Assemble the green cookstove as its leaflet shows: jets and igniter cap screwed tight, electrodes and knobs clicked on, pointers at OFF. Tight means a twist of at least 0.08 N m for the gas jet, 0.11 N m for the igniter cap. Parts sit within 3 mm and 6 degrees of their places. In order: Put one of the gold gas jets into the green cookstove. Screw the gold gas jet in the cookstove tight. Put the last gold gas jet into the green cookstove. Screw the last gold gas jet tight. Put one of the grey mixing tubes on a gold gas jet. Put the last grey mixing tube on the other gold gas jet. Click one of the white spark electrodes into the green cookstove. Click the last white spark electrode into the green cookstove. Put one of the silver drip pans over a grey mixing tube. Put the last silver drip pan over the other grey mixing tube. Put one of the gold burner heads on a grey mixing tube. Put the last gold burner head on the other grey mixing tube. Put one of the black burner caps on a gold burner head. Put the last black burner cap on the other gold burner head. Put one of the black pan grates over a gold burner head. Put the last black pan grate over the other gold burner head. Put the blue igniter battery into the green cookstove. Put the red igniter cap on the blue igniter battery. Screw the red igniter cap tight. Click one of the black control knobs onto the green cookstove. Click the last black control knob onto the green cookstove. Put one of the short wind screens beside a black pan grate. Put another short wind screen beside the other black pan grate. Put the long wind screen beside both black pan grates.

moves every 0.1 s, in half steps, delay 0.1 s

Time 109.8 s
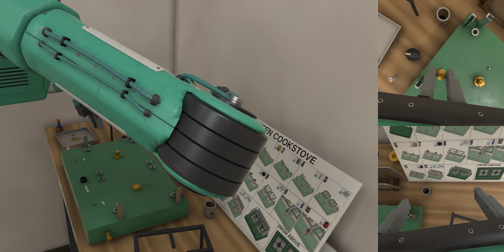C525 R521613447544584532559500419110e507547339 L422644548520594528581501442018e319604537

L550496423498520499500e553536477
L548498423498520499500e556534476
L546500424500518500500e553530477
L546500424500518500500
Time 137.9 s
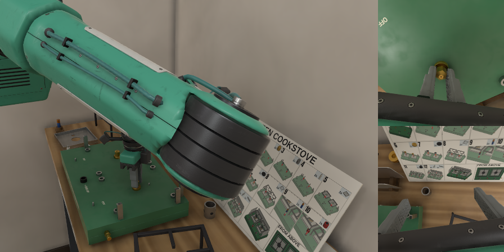C525 R521613447544584532559500419110e507547339 L464661484501600499536500593018e419589564

L494502499499526502500
hold
hold
L494502499500500500504
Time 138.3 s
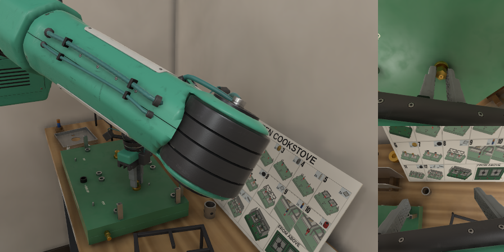C525 R521613447544584532559500419110e507547339 L464661484501600499552501585018e422586565

hold
L496500500
hold
L497498501
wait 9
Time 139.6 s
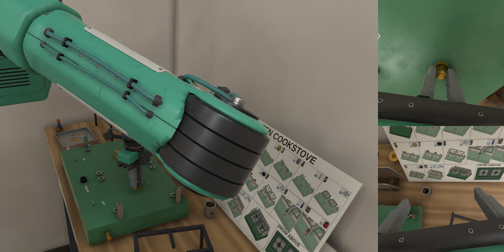C525 R521613447544584532559500419110e507547339 L464661484501600499552500585018e422585565

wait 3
L497498501500506500500
L497498501500518500500
L497498501500528500500
L497498501500532500500
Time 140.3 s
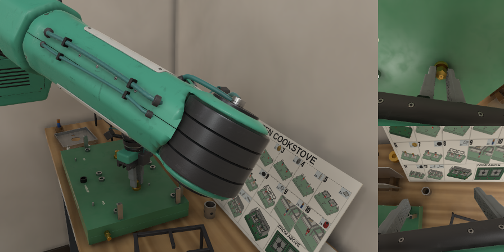C525 R521613447544584532559500419110e507547339 L464661484500600499560501580018e423585565

L497498501501530498500
L497498501501530498500
L497498501500530500500
L497498501500530500500
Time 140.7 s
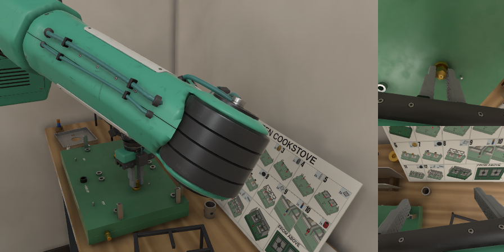C525 R521613447544584532559500419110e507547339 L464661483501600499577500564018e425582566

L497498501500530500500
L497498501500524500500
hold
hold
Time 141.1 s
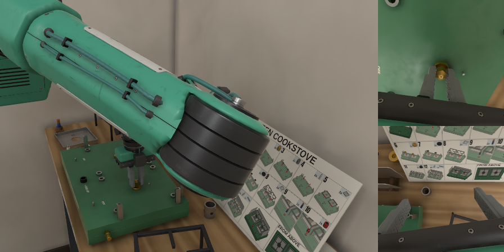C525 R521613447544584532559500419110e507547339 L463661483500600499588500548018e428579566

L497498501500500500514
L497498501500500500511
hold
hold
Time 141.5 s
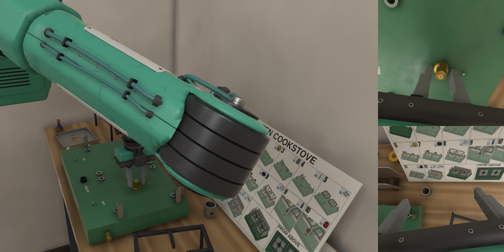C525 R521613447544584532559500419110e507547339 L463661484500600499588500548029e428578566

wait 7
L497500501500486500500
L497500501500462500500
L497498501500444500500
L497498501500440500500
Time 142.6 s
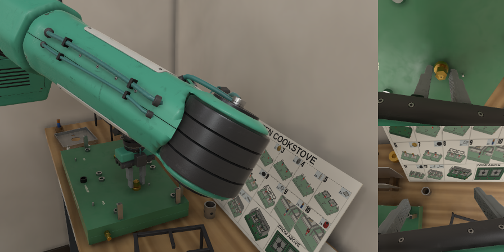C525 R521613447544584532559500419110e507547339 L464661484500600499581500559029e427580566

L497498501500440500500
L497500501500440500500
L497500501500440500500
L497498501501440498500
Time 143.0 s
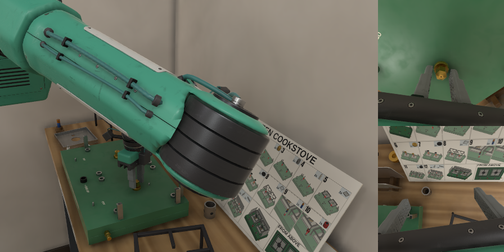C525 R521613447544584532559500419110e507547339 L463661484500600499545501589029e421586565

L497498501501440498500
L498498499500440500500
L498500499500440500500
L498500499500440500500
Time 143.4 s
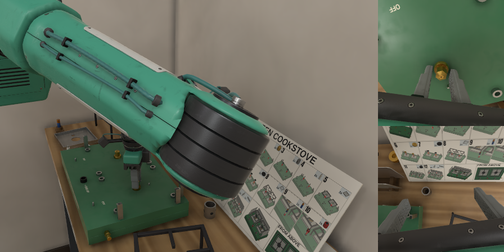C525 R521613447544584532559500419110e507547339 L464661484501600499500501600029e416591563

L497498501500440500500
L497498501500440500500
L497500501500440500500
L497500501500440500500
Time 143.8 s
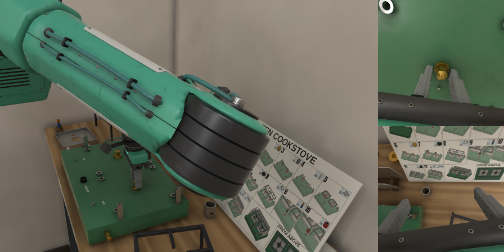C525 R521613447544584532559500419110e507547339 L464661484501600500455501590029e411597560

L497498501500440500500
L498498499500440500500
L497498501500440500500
L497500501500440500500
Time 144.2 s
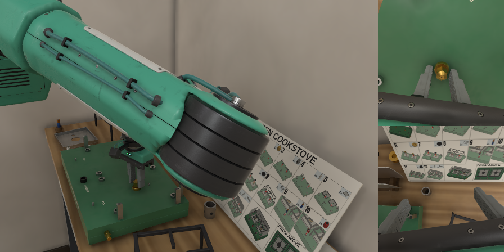C525 R521613447544584532559500419110e507547339 L464661484500600500420501560029e405602556

L497500501500440500500
L497498501501440498500
L497498501500440500500
L498498499500440500500
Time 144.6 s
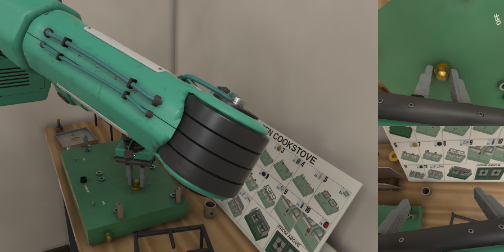C525 R521613447544584532559500419110e507547339 L464661484501600500402501517029e399607551

L496500498500440500500
L496500500500440500500
L497498501502442501500
L497498501502454501500
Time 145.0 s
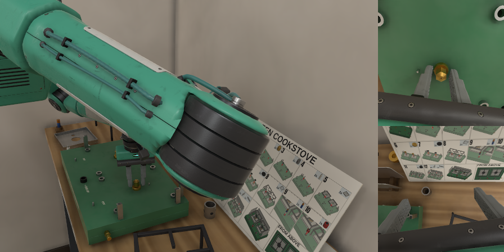C525 R521613447544584532559500419110e507547339 L464661483500600499404500471029e393612545

L497500501500478500500
hold
hold
L497498501
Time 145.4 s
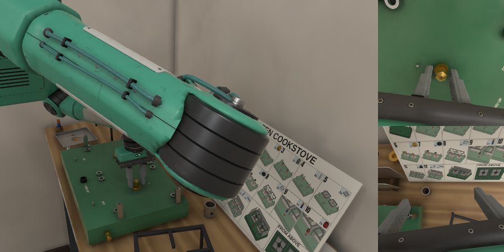C525 R521613447544584532559500419110e507547339 L464661484500600500413500452029e391614541

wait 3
L497498501500500500493
hold
L498498499501500498493
L498498499501500498493
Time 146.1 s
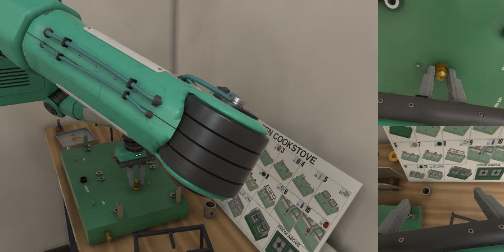C525 R521613447544584532559500419110e507547339 L464661484500600500412500452022e391614542

hold
L499500502498500499493
hold
L497500501500500500500
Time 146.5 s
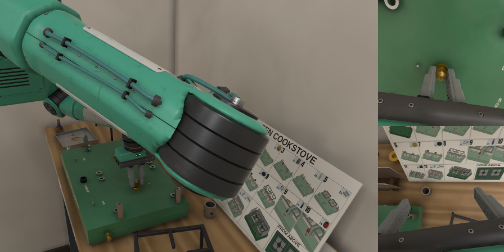C525 R521613447544584532559500419110e507547339 L464661484500600500412500452018e391614542

hold
hold
hold
L497498501
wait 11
L497498501500518500500
L497498501500550500500
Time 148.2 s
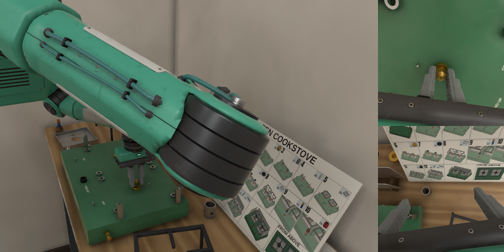C525 R521613447544584532559500419110e507547339 L464661484500600500412500452018e391614542

L497498501500572500500
L497498501500578500500
L499498502501578498500
L497498501501576498500
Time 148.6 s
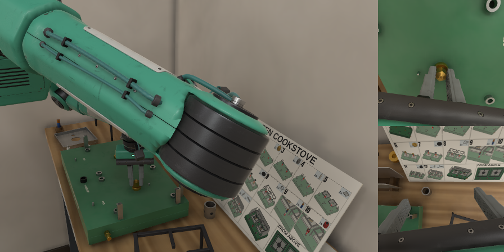C525 R521613447544584532559500419110e507547339 L463661483500600500400500498018e397609549

L498498499501578498500
L498498499501578498500
L498498499500578500500
L498498499500578500500
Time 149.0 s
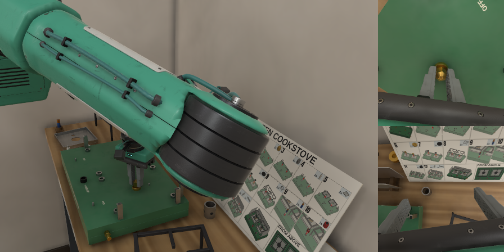C525 R521613447544584532559500419110e507547339 L463661483501600500416501554018e405603556

L498498499499578497500
L498498499499578497500
L498498499501578498500
L498498499500578500500
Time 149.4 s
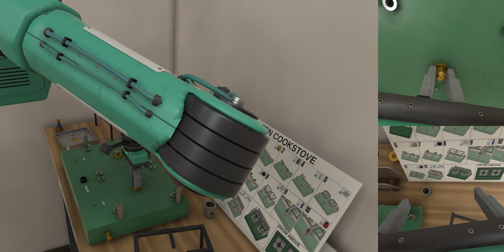C525 R521613447544584532559500419110e507547339 L463661484501600500461501592018e412595561

L498498499500578500500
L498498499500578500500
L498498499498578499500
L497498501499578497500
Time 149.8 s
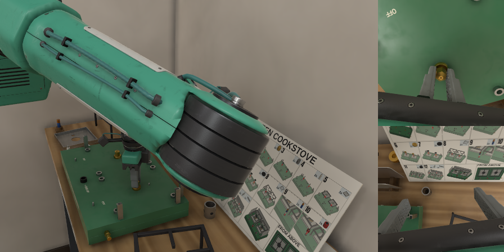C525 R521613447544584532559500419110e507547339 L463661484500600499520500598018e420588564

L498498499501576498500
L497498501500576500500
L497498501500578500500
L497498501500560500500
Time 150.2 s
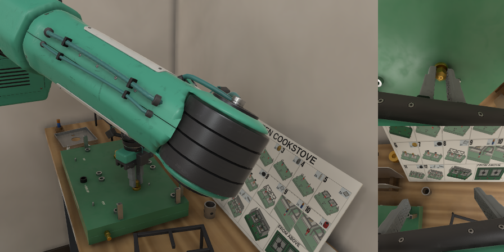C525 R521613447544584532559500419110e507547339 L463661484500600499571501570018e427579566

L497498501500528500500
hold
hold
L497498501500500500515
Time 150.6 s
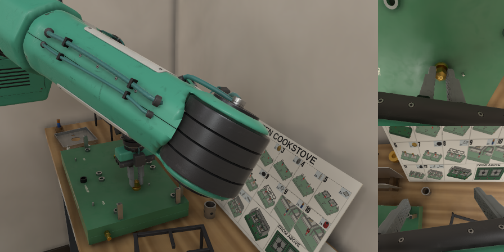C525 R521613447544584532559500419110e507547339 L463661484500600499588500548018e430576566

L497498501500500500511
hold
hold
hold
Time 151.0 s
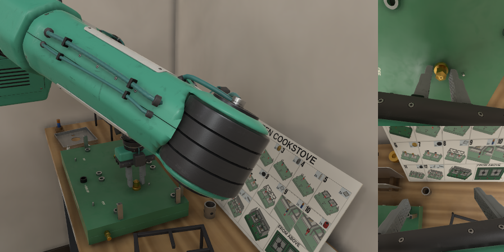C525 R521613447544584532559500419110e507547339 L463661484500600499588501548029e430576566

hold
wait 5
L497500501500486500500
L498500499500462500500
L498498499500444500500
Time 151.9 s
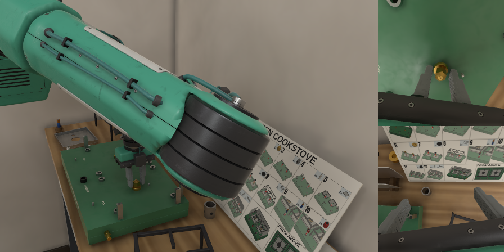C525 R521613447544584532559500419110e507547339 L463661484500600499583501555029e430576566

L497498501500440500500
L496498500500440500500
L498498499500440500500
L498498499500440500500
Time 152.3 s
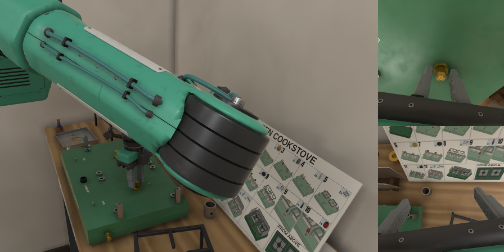C525 R521613447544584532559500419110e507547339 L463661484500600499550501586029e425582566

L497500501501440498500
L497500501501440498500
L497498501500440500500
L497498501500440500500
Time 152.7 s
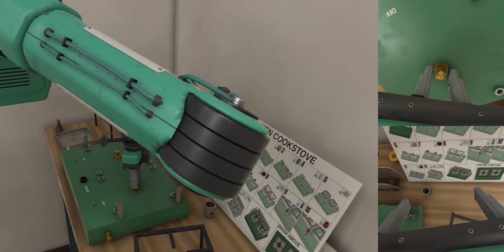C525 R521613447544584532559500419110e507547339 L463661484501600499506501600029e420588564

L498500499500440500500
L498500499500440500500
L498498499500440500500
L497498501500440500500
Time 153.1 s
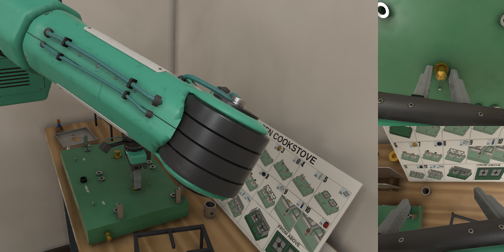C525 R521613447544584532559500419110e507547339 L463661484500600499461501592029e414593562

L497498501500440500500
L497500501500440500500
L498500499500440500500
L497498501500440500500
